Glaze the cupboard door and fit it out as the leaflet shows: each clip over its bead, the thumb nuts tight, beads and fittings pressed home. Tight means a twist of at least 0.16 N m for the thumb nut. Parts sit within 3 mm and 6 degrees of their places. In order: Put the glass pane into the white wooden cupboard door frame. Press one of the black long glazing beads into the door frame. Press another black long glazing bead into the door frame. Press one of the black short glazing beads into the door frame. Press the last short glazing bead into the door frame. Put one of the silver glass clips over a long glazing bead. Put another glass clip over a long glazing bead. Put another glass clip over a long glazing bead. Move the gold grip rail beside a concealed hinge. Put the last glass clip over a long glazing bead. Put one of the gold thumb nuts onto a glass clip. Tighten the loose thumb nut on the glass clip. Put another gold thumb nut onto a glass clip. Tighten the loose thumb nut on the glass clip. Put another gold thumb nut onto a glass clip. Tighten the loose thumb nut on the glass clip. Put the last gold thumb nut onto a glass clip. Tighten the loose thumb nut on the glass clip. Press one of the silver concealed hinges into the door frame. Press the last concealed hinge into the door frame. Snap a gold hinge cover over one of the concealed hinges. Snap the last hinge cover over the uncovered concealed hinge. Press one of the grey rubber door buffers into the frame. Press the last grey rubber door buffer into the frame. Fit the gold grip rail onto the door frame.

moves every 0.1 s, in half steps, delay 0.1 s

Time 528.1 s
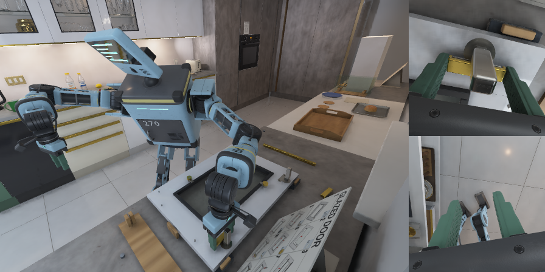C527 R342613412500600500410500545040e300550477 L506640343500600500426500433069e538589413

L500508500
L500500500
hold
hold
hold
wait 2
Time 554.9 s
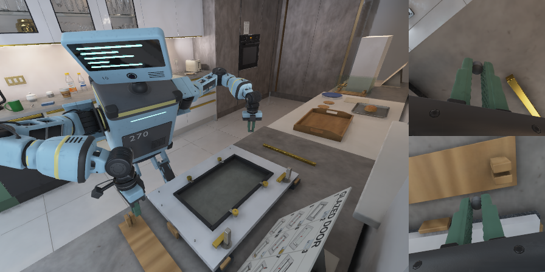C527 R434630366500600500430500571013e362550354 L565632508500600500600500491013e523557570

R523504573 L427500429500480500500
R523504571 L425500429498480500500
R521504571 L423502433498482502500
R519504569e553490508 L425504437500482502500
R516506563e551490510 L434506445500482500500
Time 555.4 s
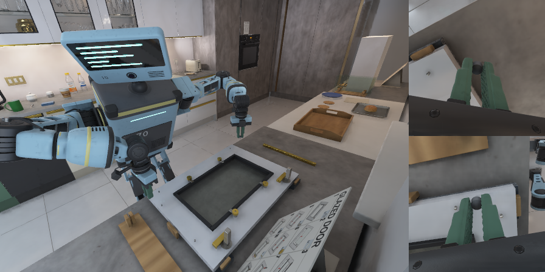C527 R440631385500600500430500571013e375548354 L545631489500600500600500508013e530562564

R516508553e545494509 L443508454500484500500
R511510541 L455506465500488500500
R508512526 L470506474
R505510514 L485508485500496502500
R502506506 L494508494
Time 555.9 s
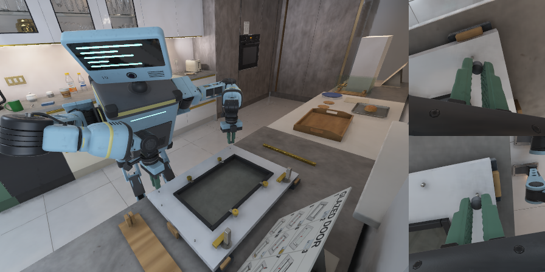C527 R443633398500600500430500571013e386547357 L531633478500600500598499520013e538571554

L498506500
hold
hold
hold
R502506498 L502506500
R504514498 L504512498
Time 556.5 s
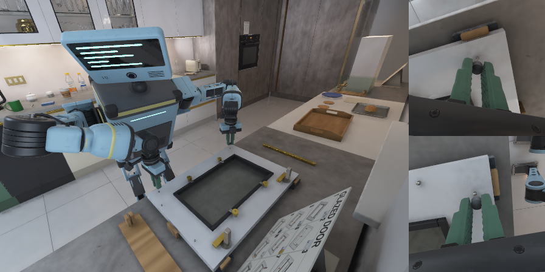C527 R444634399500600500430500571013e387547357 L531634477500600500598500522013e539572554

R502516498 L502516498
R502514498 L502514498
R500510500 L500510500
R500506500 L500506500
hold
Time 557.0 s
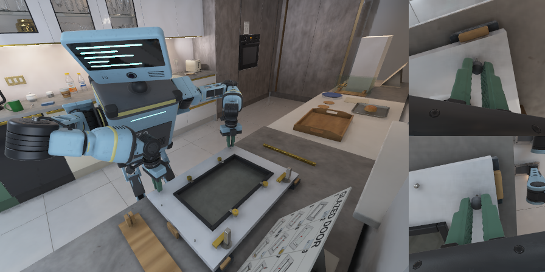C527 R444637398500600500430500571013e388549356 L531637477499600500598500521013e539573553

R500502500
hold
hold
hold
L500502500
L498504500
